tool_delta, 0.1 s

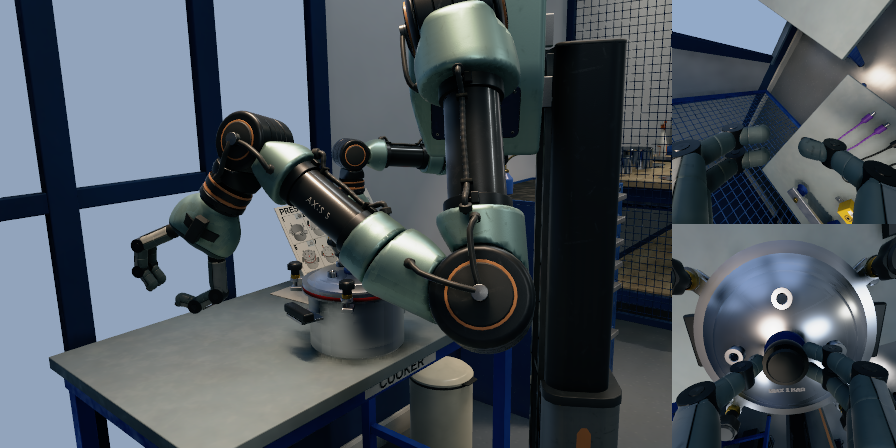R 26 351 1316, 0 100 0, 86 0 51, 38, tips 0 -27 145, 12 27 146, -12 28 146. L -230 237 733, -57 81 12, 80 58 -16, 25, tips 0 22 130, 12 -20 131, -12 -20 130. Base. Camera 556, -1 20 98, 100 4 0

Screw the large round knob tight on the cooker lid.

R499499500500499498486t500503500i500498500m500498500 L500500500t500501500i500500500m500500500 B500500500
